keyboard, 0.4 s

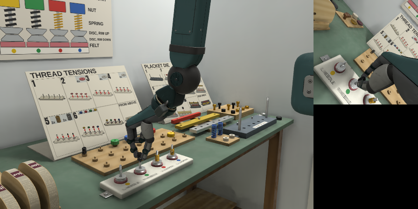R -45 273 692, -2 100 1, -84 -2 54, 2, tips 16 34 124, 16 58 126, 7 44 66. Camera 341, 0 20 98, 100 0 0

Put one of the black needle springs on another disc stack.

> f9 x2 thumb -1 0 1
